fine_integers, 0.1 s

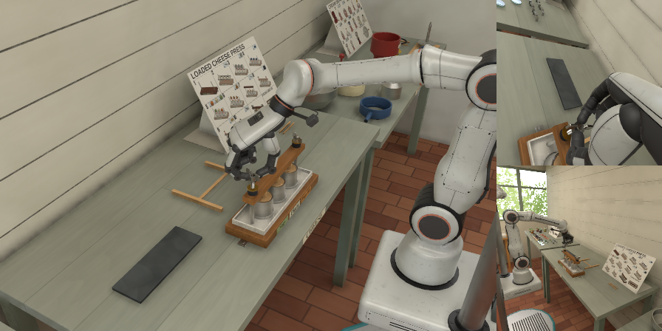R 517 79 1020, -1 0 -100, 79 62 0, 6, tips 24 46 154, 26 83 156, 9 64 89, -15 61 79, -31 59 72. Camera 95 1032 1772, 34 -75 -56, -91 -41 0
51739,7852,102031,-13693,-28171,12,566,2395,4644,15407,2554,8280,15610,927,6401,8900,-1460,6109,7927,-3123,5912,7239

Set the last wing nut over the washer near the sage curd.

51743,7989,101476,-13677,-28144,42,0,2470,5384,15127,2678,7586,15305,930,6404,8891,-1495,6161,7881,-3057,5903,7249
